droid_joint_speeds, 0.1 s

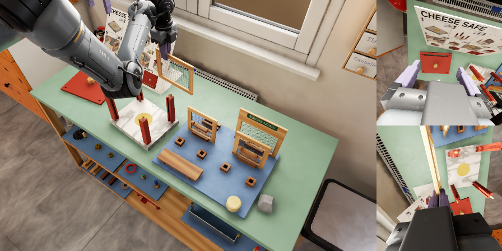R joints 22 4 -29 83 52 -107 70, 513 -153 301, 0 0 -100, -100 9 0, 7. L joints 30 -2 11 74 -29 -106 19, 587 259 341, 0 0 -100, 0 -100 0, 94. Torso joints 786. Base. Camera -177 -714 978, 52 34 -79, 55 -84 0

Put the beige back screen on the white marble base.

[0.14, -0.04, -0.38, 0.04, 0.06, -0.17, 0.39, 1.00, 0.00, 0.00, 0.00, 0.00, 0.00, 0.00, 0.00, 0.00, 0.000, 0.000, 0.000, 0.00]
